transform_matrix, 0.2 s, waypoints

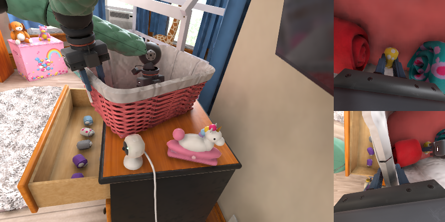R 691 -232 951, 18 -6 -98, 94 -27 19, 35. L 904 -315 814, -7 -23 -97, 95 -30 0, 20. Camera 356 -655 1231, 75 36 -56, 52 -84 15
right matrix: 0.277 0.943 0.183 0.691 0.961 -0.271 -0.059 -0.232 -0.007 0.192 -0.981 0.951; gripper: 0.035
left matrix: 0.291 0.954 -0.074 0.904 0.927 -0.300 -0.226 -0.315 -0.238 -0.003 -0.971 0.814; gripper: 0.020

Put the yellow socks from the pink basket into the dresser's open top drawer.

right matrix: 0.284 0.940 0.190 0.691 0.959 -0.277 -0.061 -0.233 -0.004 0.199 -0.980 0.951; gripper: 0.025
left matrix: 0.291 0.954 -0.076 0.906 0.927 -0.301 -0.225 -0.308 -0.238 -0.005 -0.971 0.839; gripper: 0.017
